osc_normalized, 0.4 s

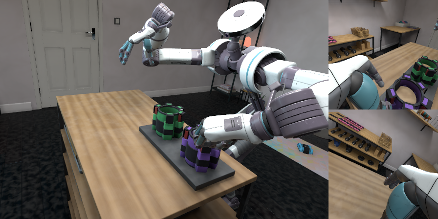R 732 19 259, 0 0 -100, 100 0 0, 119, tips 21 -13 152, 30 130 154, 6 130 155. L 649 608 145, -18 -54 -82, -95 32 0, 25, tips 21 -26 153, 22 -89 155, 8 -54 93. Camera 980 1054 463, -34 -86 -39, -94 33 10

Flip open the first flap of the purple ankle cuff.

[0.000, 0.000, 0.000, 0.000, 0.000, 0.000, -1.00, 0.000, 0.000, 0.000, 0.000, 0.000, 0.000, 0.000, 0.000, 0.000, -0.026, -0.067, -0.108, 0.000, 0.009, -0.001, 0.57, 0.000, 0.000, 0.000, 0.000, 0.000, 0.000, 0.000, 0.000, 0.000]
